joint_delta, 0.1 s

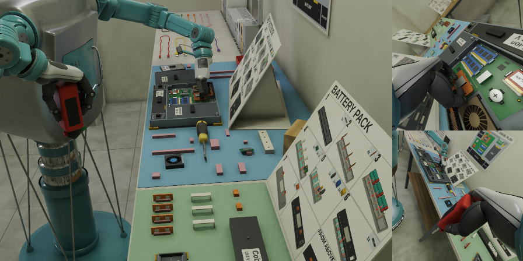R joints 3 63 48 118 111 -102 -24, 335 -395 239, -2 15 -99, 62 78 10, 35, tips 16 13 124, 22 63 125, 4 64 125. L joints 61 60 -64 104 93 -56 -41, 468 225 19, 0 0 -100, -29 96 0, 14, tips 17 -26 106, 17 -66 107, 7 -44 74. Torso joints 249. Base. Camera 827 -1185 624, -24 86 -45, 97 24 -5

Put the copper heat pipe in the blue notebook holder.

R501502500500502500502485t504544486i498472486m501484493 L499500499499499501498493t501495500i501504501m500500500 B500500500
